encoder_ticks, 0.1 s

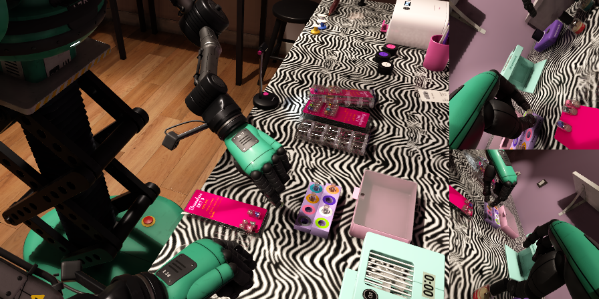R joints -59 116 28 83 26 45 36, 558 -319 114, 48 32 -82, 24 85 47, 40, tips 15 9 125, 15 84 126, 6 43 74, -10 40 66, -22 40 60. L joints 51 16 -71 95 -5 -52 37, 552 -104 68, 52 0 -86, -65 65 -39, 0, tips 15 -35 124, 16 -57 125, 6 -43 68, -10 -41 61, -22 -39 55. Torso joints 230. Camera 658 -595 614, -28 70 -66, 93 37 0
1382,3363,2362,2994,2343,2556,2453,40,15,9,125,15,84,126,6,43,74,-10,40,66,-22,40,60,2626,2227,1240,3124,1989,1453,2467,0,15,-35,124,16,-57,125,6,-43,68,-10,-41,61,-22,-39,55,230

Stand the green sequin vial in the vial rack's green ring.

1381,3363,2362,2994,2343,2556,2453,39,15,8,124,15,84,126,6,43,74,-10,40,66,-21,39,59,2616,2207,1285,3093,2008,1449,2512,0,16,-39,123,17,-53,124,6,-43,68,-10,-41,61,-21,-39,56,230
